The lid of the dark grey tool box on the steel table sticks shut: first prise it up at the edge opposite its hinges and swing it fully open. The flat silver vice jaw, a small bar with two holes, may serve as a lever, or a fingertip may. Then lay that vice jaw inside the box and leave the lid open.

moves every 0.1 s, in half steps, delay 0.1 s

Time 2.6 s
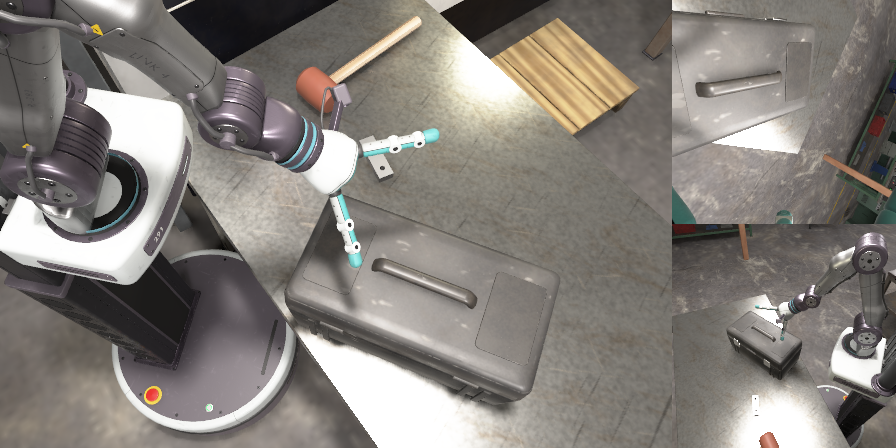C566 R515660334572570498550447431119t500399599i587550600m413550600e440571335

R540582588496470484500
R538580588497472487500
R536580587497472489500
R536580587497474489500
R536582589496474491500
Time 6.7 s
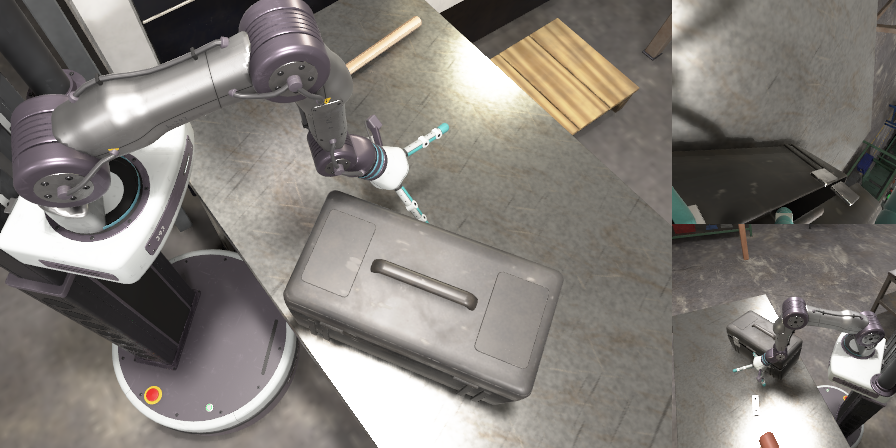C566 R535717370566573518573444460119t500398599i587550600m414550602e485621356

R498468483m493504488
R497462481500502500500m492504487
R496450476500504498500
R494434468500504498500m492504487
R492420459501506496500m493504488
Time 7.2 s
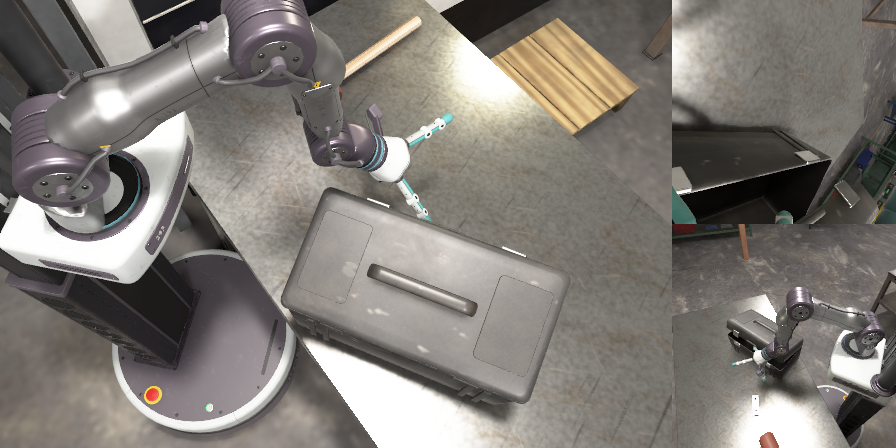C566 R535707367566573517572444459119t500398599i587550600m412551600e482611354

R490412448501510494500m493504488
R488412439502512492500m493504487
R487416429500514490500
R484424422501516488500
R484434416501520488500m493504487
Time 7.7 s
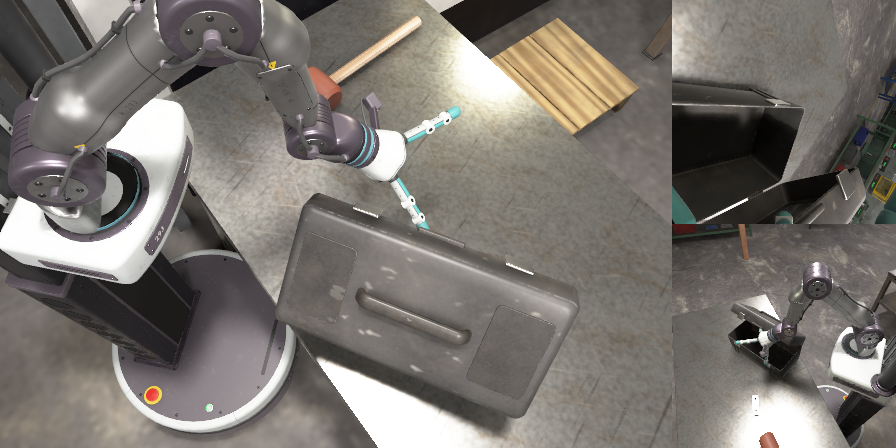C566 R532684353573568510563440451119t500398599i587550600m412551599e472593345

R485444412501520488500m493504487
R483456409500522490500m493504487
R481468409500522492500m498501496
R484476414500522492500m499501499
R487482419499520494500
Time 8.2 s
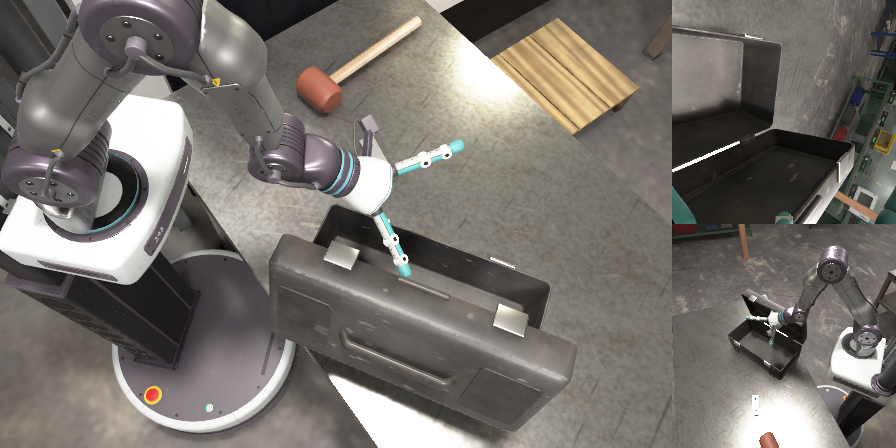C566 R528671331580560496547435440119t500398599i587550600m412551599e463583335

R489490421499520496500m499500499
R489496427499518496500
R489504436499516498500
R491506446498512500500
R494504468500508500500
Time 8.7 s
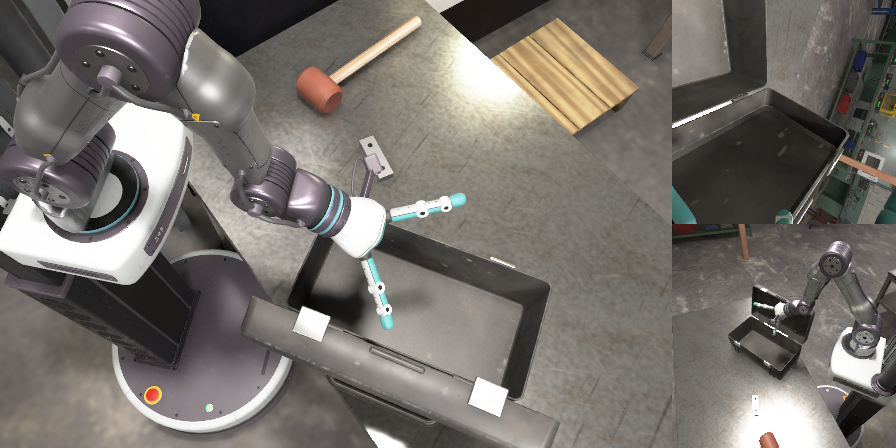C566 R525670314580558483534433434119t500398599i587550600m413550600e461583328

R495502486
hold
hold
R506488518502496499500t500503504i495497506m505497506
R510482544504492499500t500512510i489494511m511494511
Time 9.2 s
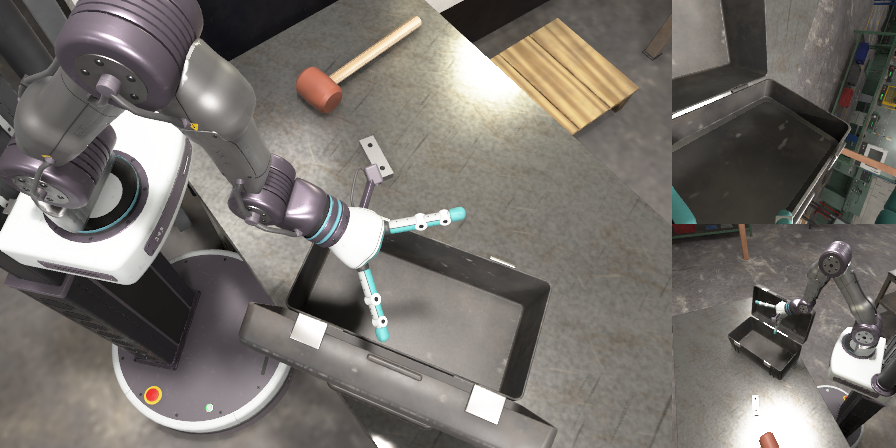C566 R525670311580558481533433433119t500398599i587550600m413550600e461583326

R504504567513492499500i490494509m510494509
R496532582523494499500t500512509i495497504m505497504
R490560590531498499500t500509506i497499500m503499500
R485578593537500501500t500508506i493496504m507496504
R488578600538500505500t500507505i491495507m509495507
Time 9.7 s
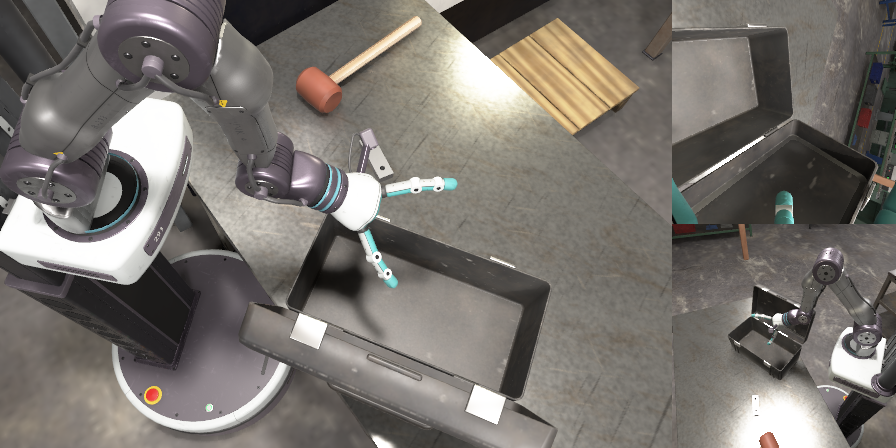C566 R525678331581559496535446423119t500414612i576544612m424544612e466586333

R488572606539500510500t500513509i490494508m510494508
R487564610537500515500t500512508i489494508m511494508
R487560612532498522500t500511506i488493506m512493506
R485558612526498529500t500509503i488493504m512493504
R483556611522498534500t500508501i490494502m510494502
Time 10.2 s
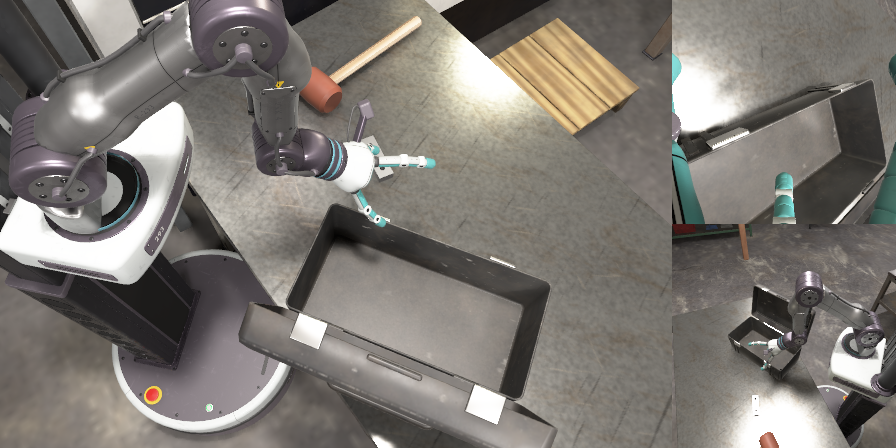C566 R522697360572568516540479411119t500429622i561535622m439535622e477600348

R483556611517500539500i493496501m507496501
R483560611510500542500t500504500i495497500m505497500
R483568603504502542500t500504500i496498500m504498500
R483574593498504541500t500505501i495497501m505497501
R487574571496502534500t500514503i480489501m520489501
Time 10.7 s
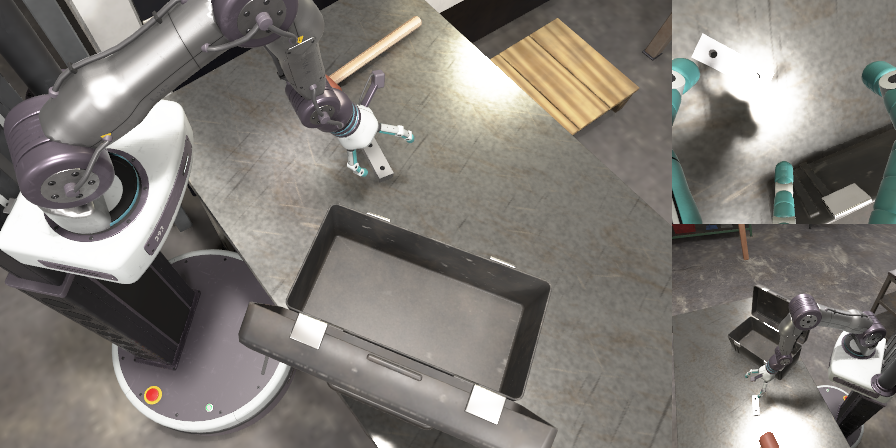C566 R517715388543587522541502409105t500439623i550529623m450529623e477609365

R489568551494502525500t500503500i499499500m501499500
R493558529494502517500t500501499
R495544513495500511500t500497498
R497522503
hold
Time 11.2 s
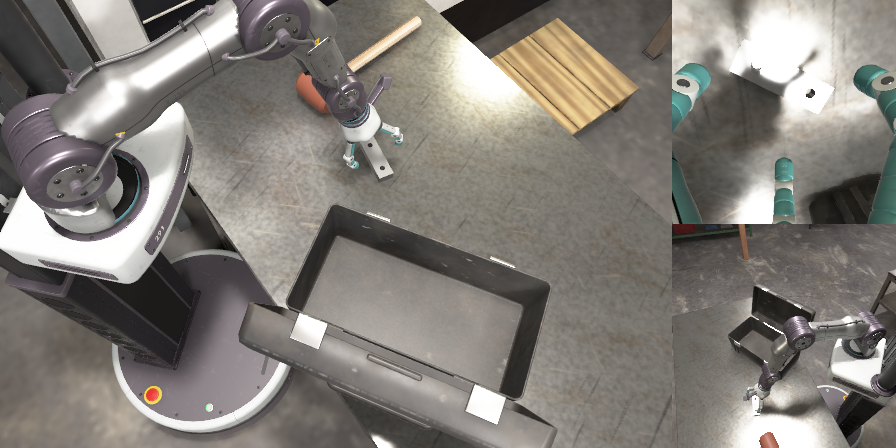C566 R515731397526595516539505408097t500444623i547527624m453527624e478624374

R499498498
hold
R500500498500500502500
R503506503497500505500
R507512506493500511500
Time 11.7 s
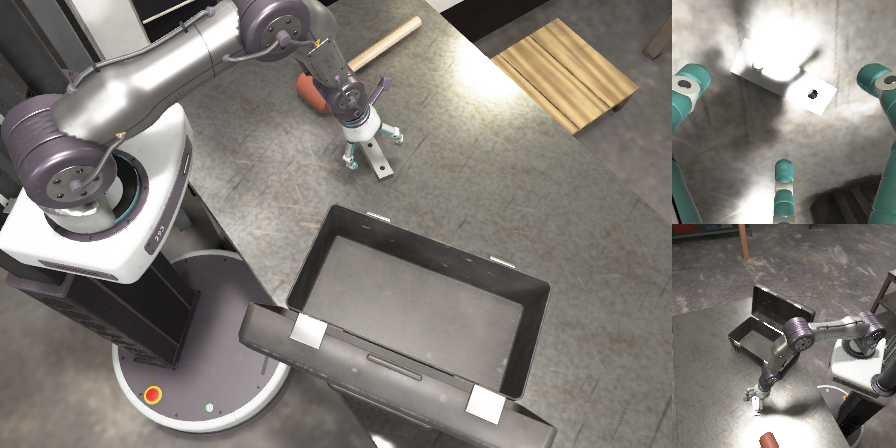C566 R515731398525595516539505408098t500444623i548528623m452528623e478625374

R508520510490498516500
R509526513489498518500
R512534511489498518500
R510538509489498518500
R507540506490500514500
